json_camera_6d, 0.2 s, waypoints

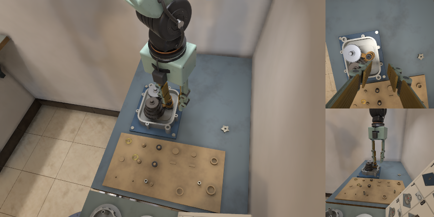R 38 -28 721, 11 49 87, 86 39 -33, 50. Camera 733, -10 -53 -84
{"arm": {"position": [0.038, -0.028, 0.721], "rotation": [0.503, -0.778, 0.377, 0.858, 0.395, -0.330], "gripper": 0.050}}

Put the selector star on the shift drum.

{"arm": {"position": [0.081, -0.014, 0.722], "rotation": [0.521, -0.767, 0.374, 0.846, 0.404, -0.349], "gripper": 0.047}}
